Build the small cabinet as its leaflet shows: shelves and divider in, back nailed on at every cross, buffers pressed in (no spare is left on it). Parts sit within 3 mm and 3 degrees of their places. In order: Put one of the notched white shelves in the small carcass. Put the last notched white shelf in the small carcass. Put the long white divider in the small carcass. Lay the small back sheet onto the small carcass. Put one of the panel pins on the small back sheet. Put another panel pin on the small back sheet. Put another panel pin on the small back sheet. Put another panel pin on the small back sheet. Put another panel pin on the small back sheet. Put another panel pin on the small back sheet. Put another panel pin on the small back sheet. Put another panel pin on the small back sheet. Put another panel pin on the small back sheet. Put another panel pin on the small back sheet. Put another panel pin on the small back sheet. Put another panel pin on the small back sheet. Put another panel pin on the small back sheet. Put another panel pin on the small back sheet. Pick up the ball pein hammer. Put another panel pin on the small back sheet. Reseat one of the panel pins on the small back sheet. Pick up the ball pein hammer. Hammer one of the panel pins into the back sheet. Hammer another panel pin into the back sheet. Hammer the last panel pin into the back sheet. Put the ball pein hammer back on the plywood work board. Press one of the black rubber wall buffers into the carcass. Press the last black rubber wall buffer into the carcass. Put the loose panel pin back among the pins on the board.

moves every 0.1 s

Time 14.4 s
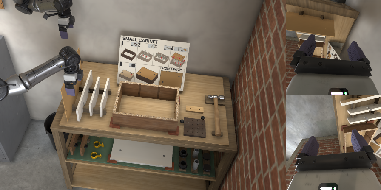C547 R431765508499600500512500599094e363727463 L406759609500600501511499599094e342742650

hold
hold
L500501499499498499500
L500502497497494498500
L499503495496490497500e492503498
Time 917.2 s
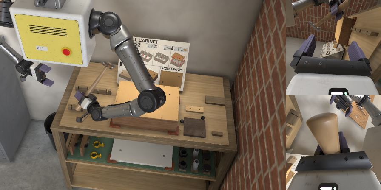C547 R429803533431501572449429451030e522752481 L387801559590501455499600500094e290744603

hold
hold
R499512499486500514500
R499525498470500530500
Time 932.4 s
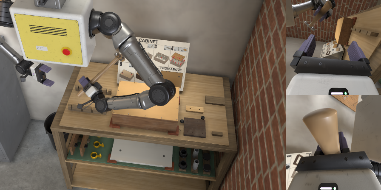C547 R436778537434475571468424443030e533747488 L387801559590501455499600500094e291744603

R500507501498499498500
R494546494481496505500
R487591487463494512500
R482621484450495518500
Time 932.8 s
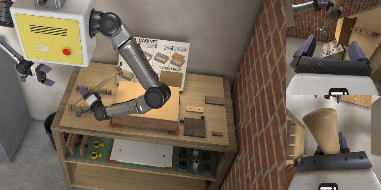C547 R434797534432487572481408465030e528754489 L388801559589501455499600500094e291744603

R483613485454498515500
R486528482490500499500
R492432480526500487500
R514381503545502483500
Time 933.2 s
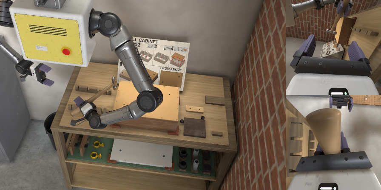C547 R428804527431493572481405473031e521759488 L387801559589501455499600500094e291744603

R535382533548506482500
R530424535532505489500
R513469514
R501495500503501500500
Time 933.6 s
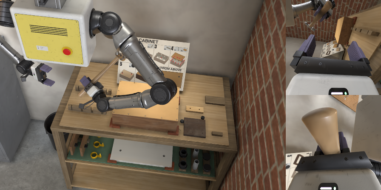C547 R437779537433476571469423444030e534746488 L387801559590501455499600500094e291744603

R499500499
hold
R500507500498499499500
R493546492481497505500
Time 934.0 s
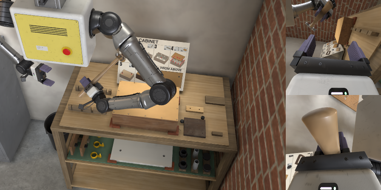C547 R437781537433477571470421446030e534747488 L387801559590501455499600500094e291744603

R485590486462494512500
R480619483450495517500
R481611484454498514500
R486525481491500499500
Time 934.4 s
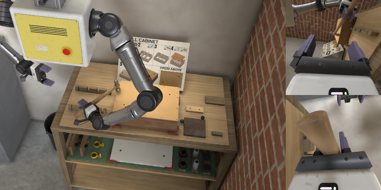C547 R430823531432505573492400499036e521763492 L387800559590501455499600500094e291744603

R493431480528500487500
R515380503546502482500
R536381534548506482500
R531423535532505489500
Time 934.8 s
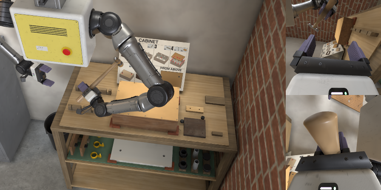C547 R437781535433479571469421447030e532748487 L387801559590501456499600500094e291744603

R513468515513502496500
R500494500
hold
R500506501499500499500
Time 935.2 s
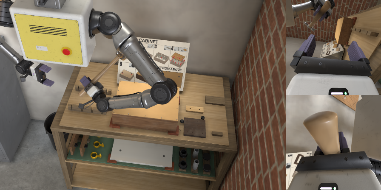C547 R438778536434476571469423445030e535745488 L387801559590501455499600500094e290744603

R493546493482497505500
R484591484463494512500
R478621481450495518500
R479613483454498515500
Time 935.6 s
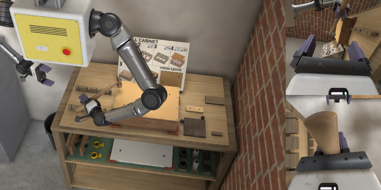C547 R433809532432495573491402485030e525758491 L387801559590501455499600500094e291744603

R482527480490499499500
R490432480527500486500
R515381502545502483500
R537380531548506482500
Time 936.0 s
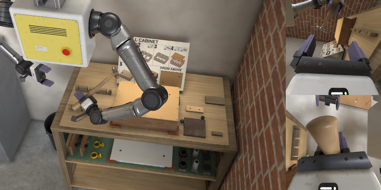C547 R429797527432489572480407468030e526753486 L387801558589501455499600499094e291744603

R532423534532505488500
R513468514514502496500
hold
hold
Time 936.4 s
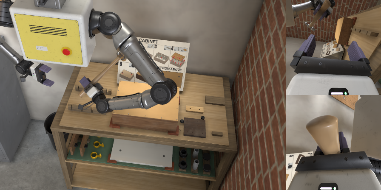C547 R437777534434475571471421445031e535745488 L387801559590501455499600500094e291744603

R492546495482497505500
R483593487461494512500
R476624485448495519500
R477611488454498515500
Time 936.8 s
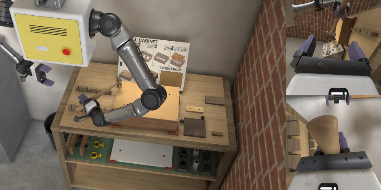C547 R432808531432495573493401487031e525758491 L387801559590501455499600500094e291744603

R484527486491499499500
R494432483526500487500
R517380499545502483500
R538379525548506482500
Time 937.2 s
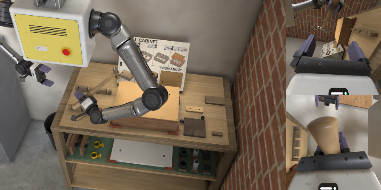C547 R432790529432485572478411461031e526753486 L387801558590501455499600499094e291744603

R533422529532505488500
R514468513
R500494500503501500500
hold
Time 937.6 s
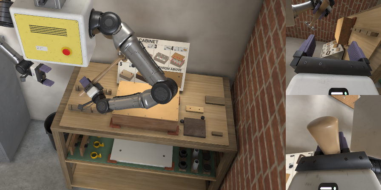C547 R437776534434475571473420446031e536744488 L387801559590501455499600500094e291744603

R499507500499499499500
R492546496482496504500
R483589491463494512500
R477620490450495517500
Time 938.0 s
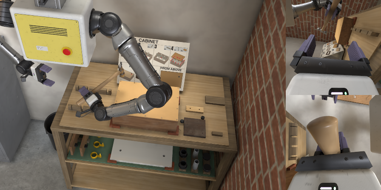C547 R433801532432490573490403478031e530752489 L387801559590501455499600500094e291744603

R478613491453498514500
R484526486491500499500
R494430482527500488500
R517378500545502483500
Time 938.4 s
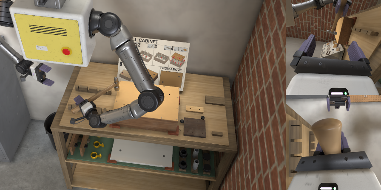C547 R428801526431493572486404477032e522758488 L387801559589501455499600500094e291744603

R538379527547506482500
R533423530532505488500
R513467513
hold
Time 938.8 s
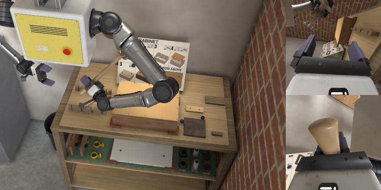C547 R438775535433476570473420447031e537744489 L387801559590501455499600500094e291744603

hold
R491546496482497505500
R481594491462494512500
R474625487449495519500
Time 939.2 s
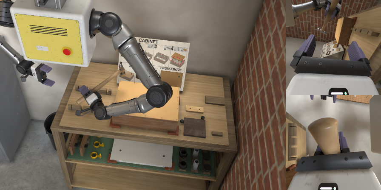C547 R433799532432490573491403478031e530752489 L387801559589501455499600500094e291744603

R477614486454498514500
R485528481490499499500
R494432479526500487500
R516383498545502483500
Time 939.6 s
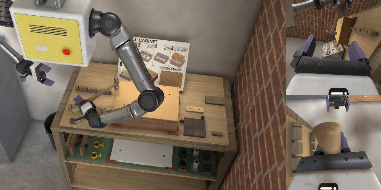C547 R427801526431493572487403478031e522758488 L387801559589501455499600500094e291744603

R535386525548506482500
R531429529532505489500
R513471513
R501496500
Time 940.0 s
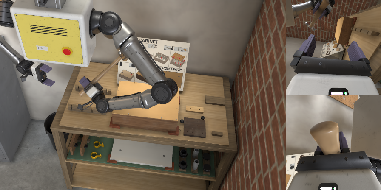C547 R437777533433476570474419448031e535745488 L387801559590501455499600500094e291744603

R499499499501501499500
R501499501
hold
R499507499498499499500
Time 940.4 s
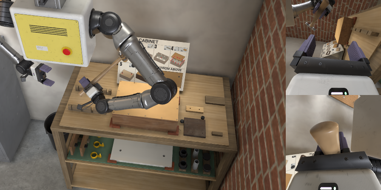C547 R437777533434475571474419448031e535745488 L387801559590501455499600500094e291744603

R491542495481496505500
R482584491462494513500
R477615489450495518500
R479611490454498515500
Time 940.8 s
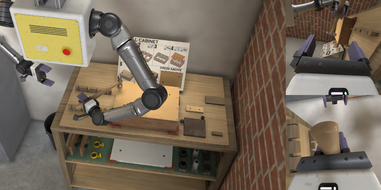C547 R430812530432499573501400499031e526758491 L387801559590501455499600500094e291744603

R486525487491499499500
R492440488525501486500
R494432525533508475500
R494474576526518467500
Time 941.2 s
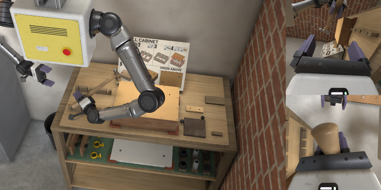C547 R426801535437497578475406475031e521756485 L388801558589500455499600499094e291744603

R492505608519524464500
R493508605517524466500
R499505566511517477500
R502502526504508489500
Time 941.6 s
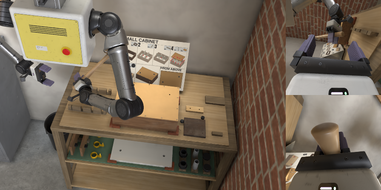C547 R424803569459500591437428472031e498765480 L387800559590501455499600500094e291744603

hold
hold
R497512501492500518500
R494525502483500538500
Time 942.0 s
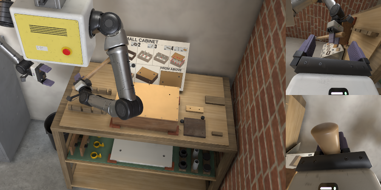C547 R424805569460501592443421476031e497766480 L387801559590501455499600500094e291744603

R495534501477500551500
R497530499480499543500
R497506497496499506500
R498479497511500471500
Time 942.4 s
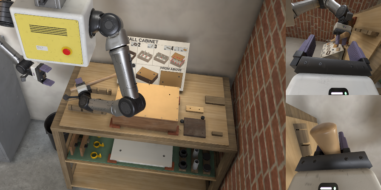C547 R422814569460501592483402493030e500773490 L387801559590501455499600500094e291744603

R502451500520500453500
R508436506522500451500
R508454507514500468500
R505482503506500487500
